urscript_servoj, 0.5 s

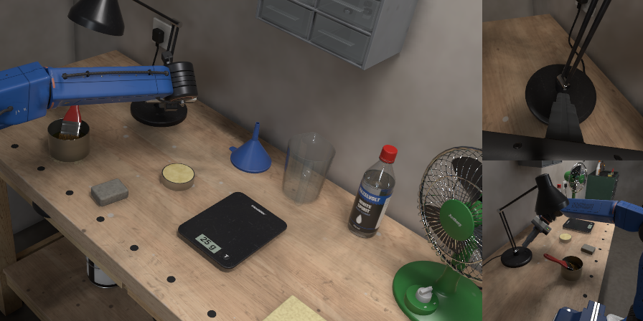R joints 13 7 93 48 68 -83, 971 -36 64, 42 61 -67, 83 -56 0, 0. Camera -15 -1061 932, 65 48 -59, 66 -74 14
servoj([0.2222, 0.1168, 1.6149, 0.8407, 1.1835, -1.4419])
rq_move(255)

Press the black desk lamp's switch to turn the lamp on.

servoj([0.2238, 0.1171, 1.6702, 0.8576, 1.1487, -1.4880])
